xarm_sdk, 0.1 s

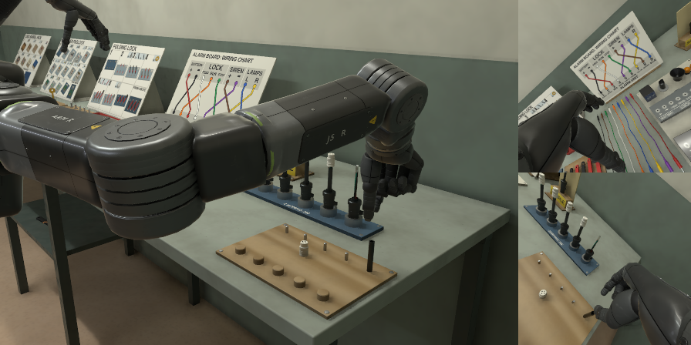R 476 -546 908, -3 9 -100, 95 31 0, 10, tips 15 29 124, 15 64 125, 6 43 74, -10 40 66, -22 39 59. L 438 360 1104, 0 0 -100, -100 0 0, 96, tips 15 12 123, 21 -106 124, 4 -106 125, -13 -107 122, -28 -104 102. Base. Camera -113 -926 1197, 64 70 -32, 74 -68 0
right.set_servo_cartesian([476.3, -546.4, 907.7, -179.9, -5.6, 107.9])
right.set_gripper_position(89)
right.move_thumb(15.1, 28.8, 124.1)
right.move_index(15.0, 64.3, 125.5)
right.move_middle(5.9, 43.4, 73.8)
right.move_ring(-9.9, 40.0, 66.3)
right.move_little(-21.5, 39.5, 59.2)
left.set_servo_cartesian([438.4, 360.5, 1104.4, 179.9, 0.1, -90.0])
left.set_gripper_position(850)
left.move_thumb(15.0, 12.0, 123.1)
left.move_index(21.1, -105.7, 124.2)
left.move_middle(4.0, -106.2, 125.3)
left.move_ring(-12.6, -106.9, 121.5)
left.move_little(-28.1, -104.4, 102.2)
base.move(0.0, 0.0, 0.0)

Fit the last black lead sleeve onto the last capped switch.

right.set_servo_cartesian([465.6, -558.2, 877.9, -180.3, -4.9, 106.7])
right.set_gripper_position(92)
right.move_thumb(15.2, 28.4, 124.1)
right.move_index(15.2, 64.7, 125.5)
right.move_middle(5.8, 43.7, 73.4)
right.move_ring(-10.7, 40.0, 65.9)
right.move_little(-21.4, 39.5, 59.2)
left.set_servo_cartesian([437.8, 360.3, 1104.7, 179.9, 0.0, -90.0])
base.move(0.0, 0.1, 0.0)
